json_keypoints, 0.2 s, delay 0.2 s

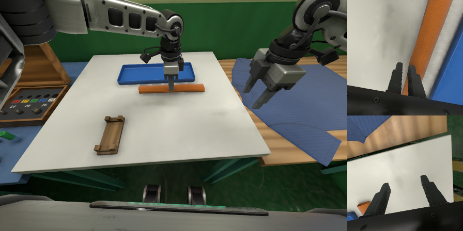R 385 -232 113, 0 0 -100, -100 -9 0, 60. L 504 27 52, 0 0 -100, 100 9 0, 12. Base. Head 2 53. Camera 114 3 366, 60 2 -80, 4 -100 0
{"right": {"points": [385.6, -231.2, 233.0, 425.1, -228.1, 112.9, 345.8, -235.0, 113.1]}, "left": {"points": [504.1, 27.1, 171.6, 520.0, 28.5, 51.7, 488.3, 25.7, 51.6]}, "base": [0.0, 0.0, 0.000], "head": [0.036, 0.926]}

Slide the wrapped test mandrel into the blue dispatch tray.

{"right": {"points": [385.9, -231.1, 232.8, 425.3, -228.0, 112.7, 346.0, -234.9, 112.8]}, "left": {"points": [534.1, 30.1, 168.6, 569.9, 33.1, 48.5, 498.2, 27.0, 48.6]}, "base": [-0.1, 0.0, 0.000]}
